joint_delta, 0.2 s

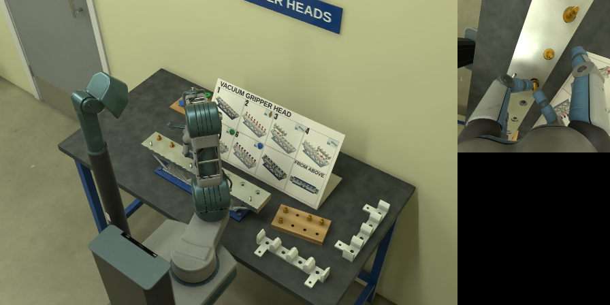R joints -17 -31 4 123 0 54 68, 423 277 139, 0 0 -100, 94 -34 0, 6, tips 0 -14 155, 97 0 156, 0 11 154, -97 0 156. Torso joints 590. Base. Camera -600 -693 1579, 54 44 -71, 61 -80 -3

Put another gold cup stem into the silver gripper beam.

R500499502505500494500494t500507497i500500500m500489494r500500500 B500500500
